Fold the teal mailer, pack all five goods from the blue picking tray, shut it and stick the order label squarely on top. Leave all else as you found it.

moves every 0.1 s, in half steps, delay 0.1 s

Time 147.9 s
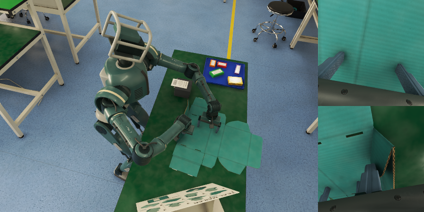C549 R549790450513594531406502534000e490729379 L587805471497600498406498534109e560741537

R547498451487464491500e512492508
R560500433481450489500
R561502423476438488500
R553504417478434489500
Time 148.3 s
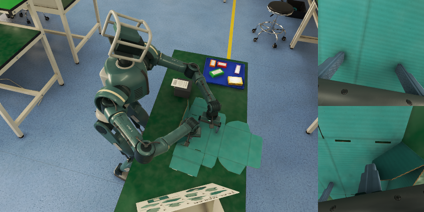C549 R560789439511597523401511504000e492728381 L587805471497600498406498534109e560741537

R545504417478432492500
R542506415477430493500
R539508415477430493500
R536510415478430495500
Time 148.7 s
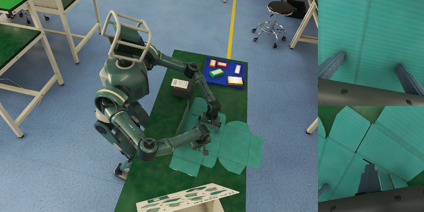C549 R569790423508599512413513452000e495727383 L587805471497600498406498534109e560741537

R536508415478430495500
R539512418478432495500
R541518422480436493500
R530538447485452495500
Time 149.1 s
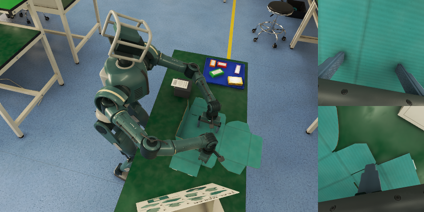C549 R576792405509600501450505414000e498726386 L587805471497600498406498534109e560741537

R518554470491474498500
R508548491492490501500
R506532502492496501500
R510518516494500500500
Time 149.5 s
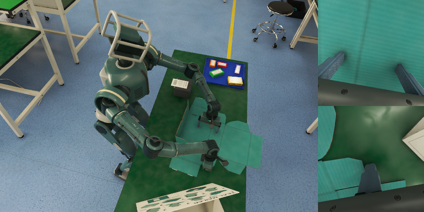C549 R579801400510599495466499406000e501731389 L587805471497600498406498534109e560741537

R512510526
R510508522
R507506519
R508490518510498498500
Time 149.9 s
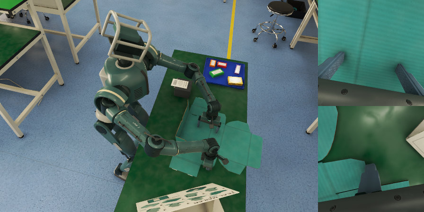C549 R580802401510599491465495406000e503731391 L587805471498600498406498534109e560741537

R508474518515498495500
R509460521519498493500
R510458525522500493500
R512460532523500491500
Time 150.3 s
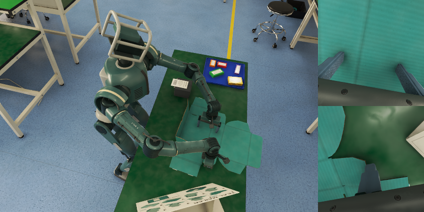C549 R580795403513599500466505406000e501729389 L587805471498600498406498534109e560741537

R514462539525498490500
R517468551525498492500
R519478561522500493500
R523488565519500493500
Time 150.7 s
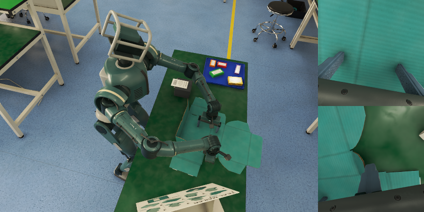C549 R583786411519597516467522408000e499728387 L587805471498600498406498534109e560741537

R526494565519500493500
R526506565514500496500e519508521
R526520562508500497500e525508526
R523534556
